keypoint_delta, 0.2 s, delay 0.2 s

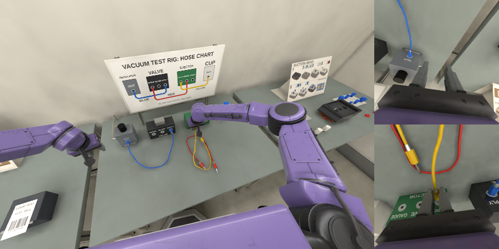R 41 636 498, -9 96 28, -95 0 -32, 16. L -413 518 275, -16 95 27, -87 0 -50, 40. Base. Head -10 50. Camera 697, 0 77 64, 100 0 0

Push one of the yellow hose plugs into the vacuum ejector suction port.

R493500521484500496515500507 L500500500 B500500500 E500500
